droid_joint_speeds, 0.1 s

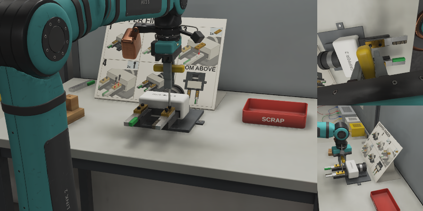R joints 10 -8 104 0 84 -101, 562 -93 150, 0 -1 -100, -100 0 0, 17. Base. Camera -666 -395 536, 91 25 -34, 26 -97 -2

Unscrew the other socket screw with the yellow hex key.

[0.01, 0.00, -0.02, 0.02, 0.03, -1.74, 1.00, 0.000, 0.000, 0.00]
